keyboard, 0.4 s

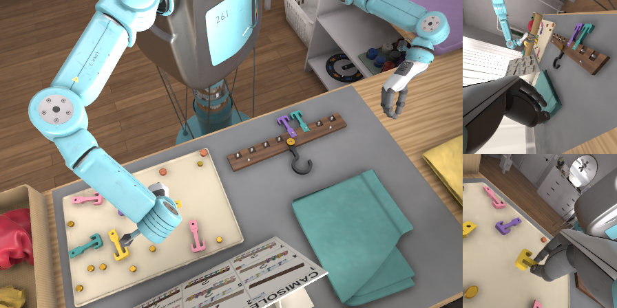R -218 812 294, 0 100 0, -29 0 96, 0, tips 15 36 124, 17 55 126, 7 44 63. L 422 734 539, 18 86 -47, 86 10 51, 10, tips 15 -34 124, 21 -59 125, 4 -59 125. Base. Camera 880, -4 87 49, 100 5 0

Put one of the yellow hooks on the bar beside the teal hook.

R> d47 r12 w35 e11
